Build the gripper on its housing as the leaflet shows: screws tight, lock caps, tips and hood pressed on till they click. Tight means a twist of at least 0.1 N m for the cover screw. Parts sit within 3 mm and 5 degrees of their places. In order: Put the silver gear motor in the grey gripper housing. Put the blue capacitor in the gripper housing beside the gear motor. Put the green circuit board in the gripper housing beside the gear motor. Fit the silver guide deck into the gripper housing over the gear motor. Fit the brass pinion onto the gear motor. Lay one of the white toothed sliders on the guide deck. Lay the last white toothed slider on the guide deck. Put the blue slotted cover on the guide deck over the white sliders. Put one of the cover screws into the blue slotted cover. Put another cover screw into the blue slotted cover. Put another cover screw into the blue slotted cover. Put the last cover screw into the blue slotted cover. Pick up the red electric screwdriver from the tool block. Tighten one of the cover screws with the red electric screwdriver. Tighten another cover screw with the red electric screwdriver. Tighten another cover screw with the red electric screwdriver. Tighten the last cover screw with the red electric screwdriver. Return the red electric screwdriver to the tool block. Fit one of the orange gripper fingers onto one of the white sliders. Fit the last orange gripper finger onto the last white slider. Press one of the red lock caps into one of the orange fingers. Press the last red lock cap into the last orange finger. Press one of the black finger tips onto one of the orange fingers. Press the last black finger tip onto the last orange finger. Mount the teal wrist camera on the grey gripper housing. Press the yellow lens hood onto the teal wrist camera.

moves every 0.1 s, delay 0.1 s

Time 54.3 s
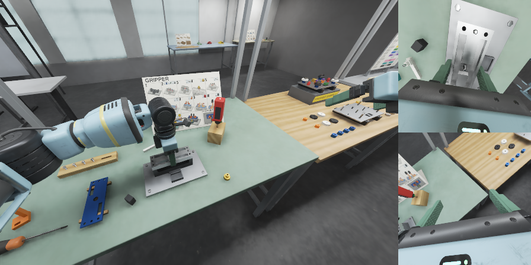C540 R606543333510570571599500485110e643536238 L472606337500600500537500407058e407553295 E500540

L500501500500500500508
L500501500
hold
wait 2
L501488500
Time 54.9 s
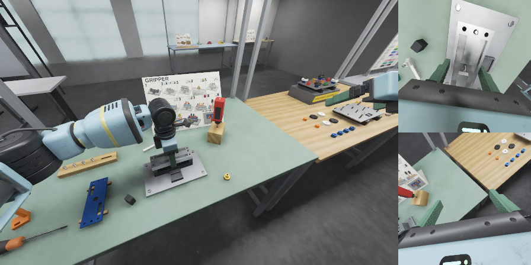C540 R606543333510570571599500485110e643536238 L472606337500600500537500407066e407554295 E500540

L503476499500499500500
L514473496500496500500
L526479492500492500462e519487507
L538489491500489500500e528491509
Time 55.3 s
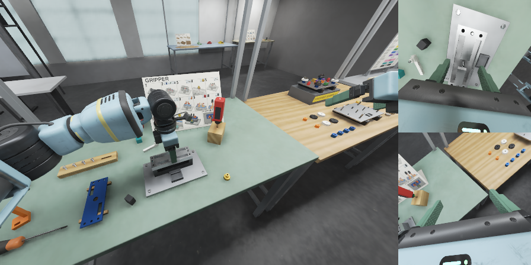C540 R606543333510570571599500485110e643536238 L474598336500600500540500408066e409550296 E500540

L545497490500486500500
L548502489499485500500
L548500490500486500500
L549501489500486500500
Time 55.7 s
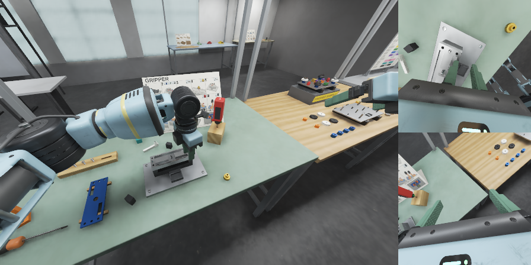C540 R606544334510570571599500485110e643536238 L493596332500600500557500418028e423549300 E500540

L550501489500485500500
L549502490501485500500e543497499
L546504490501486499500e540498497
L538511492500489499500e535503496
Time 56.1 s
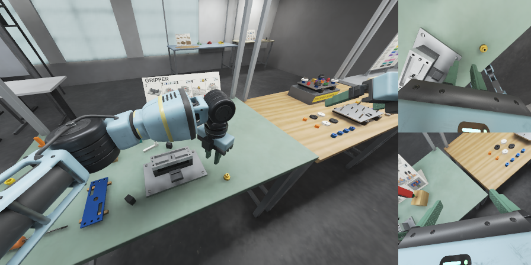C540 R606544334510570571599500485110e643536238 L515596327499600500574500433028e443549301 E500540

L529519494500492500500
L516522496
L504520498501499499500
L499513499500499499500
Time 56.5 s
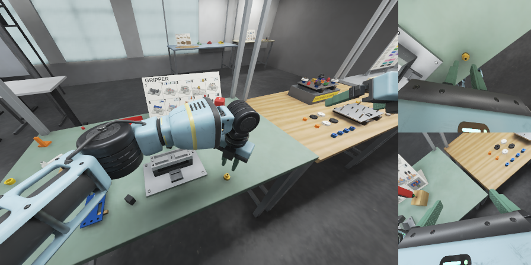C540 R606544333510570571599500485110e643536238 L527603324499600500582501443028e455551299 E500540

L499504500
hold
hold
L501509499
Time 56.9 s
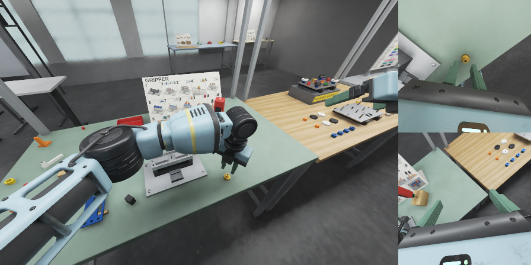C540 R606543333510570571599500485110e643536238 L527606324500600500583500444028e454553299 E500540

L502518499
L502523499
L501521500
L500513501
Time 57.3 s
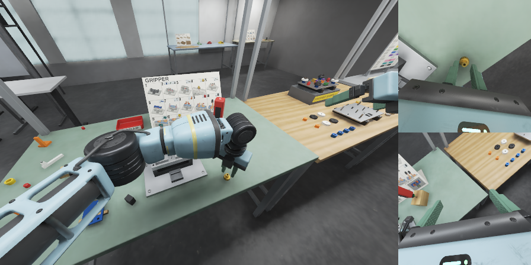C540 R606543333510570571599500485110e643536238 L528613323500600500583500444028e455557298 E500540

L499504501
hold
hold
L500500500500500500472
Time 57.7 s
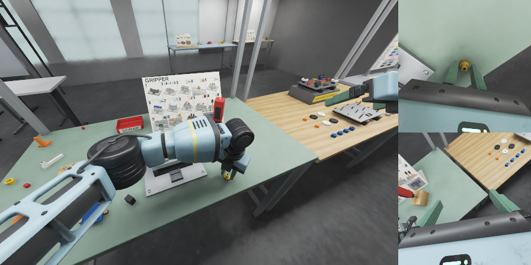C540 R606543333510570571599500485110e643536238 L528616324500600500583500444028e455559298 E500540

hold
hold
hold
L500498500
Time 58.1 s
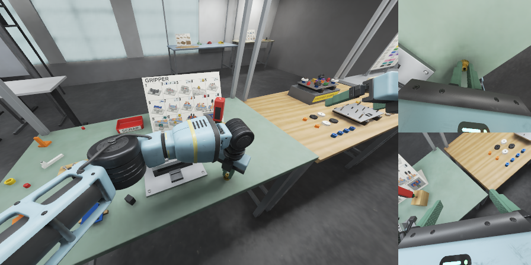C540 R606543333510570571599500485110e643536238 L528616324500600500583500444013e455559298 E500540

L501489500
L501478500
L501474499
L500477499e499485502
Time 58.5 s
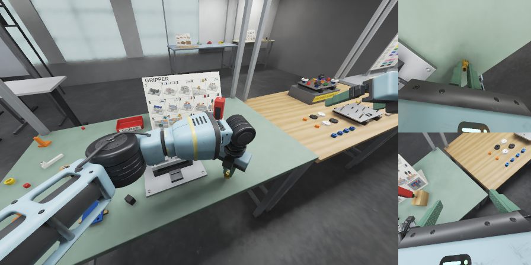C540 R606543333510570571599500485110e643536238 L528612323500600500583500444013e455557298 E500540

L500487500
L500495500
hold
hold
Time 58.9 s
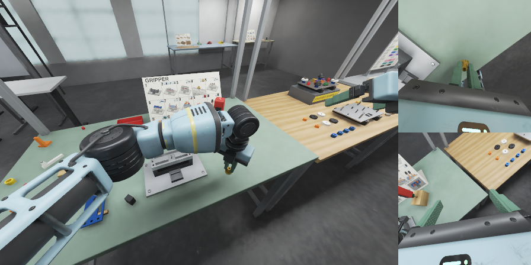C540 R606543333510570571599500485110e643536238 L528605323500600500583500444013e455553298 E500540

L489497503500495500500
L478494505500490500500
L466491508500484500500
L459488509500480500500
